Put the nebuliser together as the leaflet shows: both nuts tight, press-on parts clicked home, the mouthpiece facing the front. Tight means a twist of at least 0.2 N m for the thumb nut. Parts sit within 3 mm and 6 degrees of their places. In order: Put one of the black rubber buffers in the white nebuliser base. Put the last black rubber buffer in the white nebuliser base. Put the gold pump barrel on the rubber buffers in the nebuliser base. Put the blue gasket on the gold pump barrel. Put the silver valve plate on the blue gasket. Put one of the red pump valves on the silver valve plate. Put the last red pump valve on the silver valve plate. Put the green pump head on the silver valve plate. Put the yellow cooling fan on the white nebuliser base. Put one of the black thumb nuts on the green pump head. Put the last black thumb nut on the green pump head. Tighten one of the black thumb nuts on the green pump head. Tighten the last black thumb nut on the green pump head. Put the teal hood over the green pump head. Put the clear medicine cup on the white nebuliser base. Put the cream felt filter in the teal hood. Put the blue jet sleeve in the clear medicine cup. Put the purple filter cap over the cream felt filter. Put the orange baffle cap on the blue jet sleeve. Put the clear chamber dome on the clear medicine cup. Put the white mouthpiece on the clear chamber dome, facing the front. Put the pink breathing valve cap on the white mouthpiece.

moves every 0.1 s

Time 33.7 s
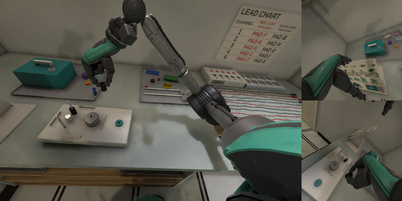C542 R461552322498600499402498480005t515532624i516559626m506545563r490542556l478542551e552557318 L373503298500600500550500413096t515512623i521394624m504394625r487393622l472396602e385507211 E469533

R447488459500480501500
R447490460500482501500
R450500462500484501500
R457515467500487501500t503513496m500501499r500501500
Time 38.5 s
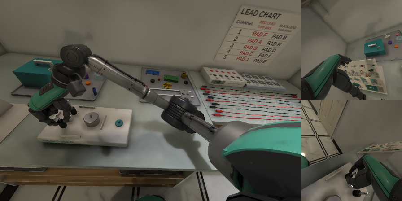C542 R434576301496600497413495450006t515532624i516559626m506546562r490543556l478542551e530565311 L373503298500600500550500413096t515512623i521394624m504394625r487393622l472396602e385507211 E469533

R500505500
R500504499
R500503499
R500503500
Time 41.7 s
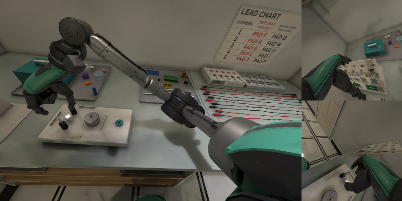C542 R438562305496600497411495455030t515515625i515578625m506543578r490540566l478539559e529560314 L373503298500600500550500413096t515512623i521394624m504394625r487393622l472396602e385507211 E469533

R544491538500515500500m500499498
R551504544500519499500m500500498
R552506544500522499500
R551507543500524499500m500501498
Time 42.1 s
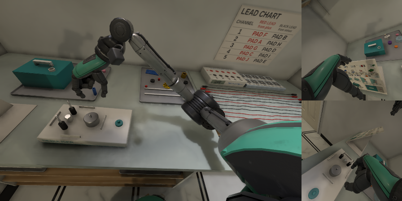C542 R459563322496600498402496481031t515515625i515578625m506543576r490540566l478539559e548562316 L373503298500600500550500413096t515512623i521394624m504394625r487393622l472396602e384507211 E469533

R551507543500526499500
R551506543500528499500
R551506543500530499500
R551506543500531499500
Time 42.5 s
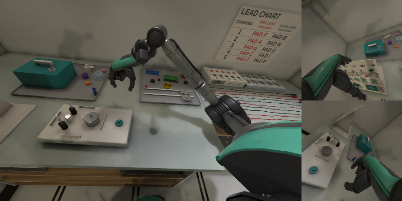C542 R480566341496600499403497522031t515515625i515578625m506543575r490540566l478539559e569562312 L373503298500600500550500413096t515512623i521394624m504394625r487393622l472396602e385507211 E469533

R550506543501531499500
R549506543501531499500
R549506542500531499500
R549506542500531499500
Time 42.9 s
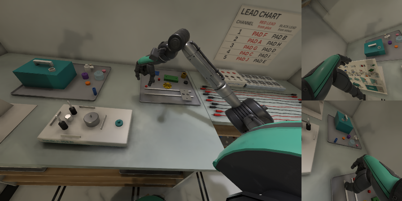C542 R500568358497600500421498562031t515515625i515578625m506543575r490540566l478539559e585559307 L373503298500600500550500413096t515512623i521394624m504394625r487393622l472396602e385507211 E469533

R549506542500532499500
R549506542500532499500
R550506543500531499500
R550506544500530499500
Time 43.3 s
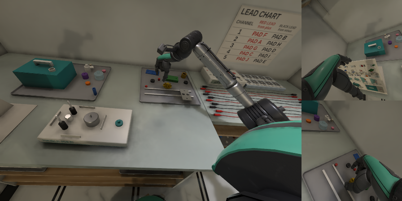C542 R521571376498600500456499590031t515515625i515578625m506543575r490540566l478539559e592555303 L373503298500600500550500413096t515512623i521394624m504394625r487393622l472396602e385507211 E469533

R551506544500530499500
R551506544500529499500
R551507544499527499500
R550507544499525499500
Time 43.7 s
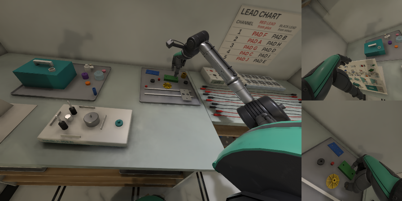C542 R542574395499600499494501600031t515515625i515578625m506543575r490540566l478539559e591554305 L373503298500600500550500413096t515512623i521394624m504394625r487393622l472396602e385507211 E469533

R550507543500522500500
R547509541501519500500
R542511536500515499500
R529513526500511499500
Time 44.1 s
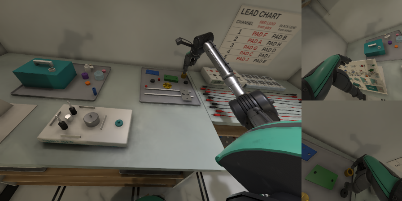C542 R561578410499600498519502598031t515515625i515578625m506543575r490540566l478539559e585552309 L373503298500600500550500413096t515512623i521394624m504394625r487393622l472396602e384507211 E469533

R517514516501506499500
R506511507501503499500
R502505502
hold
